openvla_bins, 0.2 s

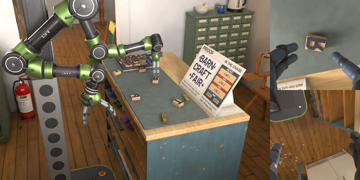R -172 132 1428, 27 83 49, 95 -32 2, 126, tips 0 -75 146, 12 74 147, -12 74 147. L 137 -121 1929, 4 89 46, 5 -46 89, 64, tips 0 41 145, 12 -40 147, -12 -41 146. Base. Camera 876, -1 -89 -47

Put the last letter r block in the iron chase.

128 128 128 128 128 128 255 128 128 128 128 128 128 128 128 128 128 132 129 129 137 136 130 128 128 128 128 128 128 128 128 128 128 128 128
